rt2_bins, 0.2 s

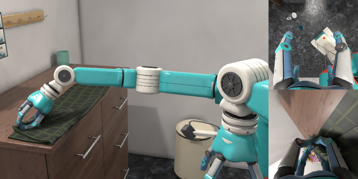R 701 -639 822, 73 -3 -68, -37 82 -44, 2, tips 0 -7 120, 11 0 120, 0 8 120, -5 0 118. L 418 -27 886, 0 0 -100, 0 -100 0, 126, tips 0 73 123, 73 0 123, 0 -73 123, -73 0 123. Camera 807 260 1249, -48 -80 -35, -86 51 0

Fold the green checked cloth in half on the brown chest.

0 124 130 143 128 128 128 255 128 128 128 128 128 128 128 128 128 128 128 128 128 128 128 128 128 128 0 128 128 128 128 128 128 128 128 128 128 128 128
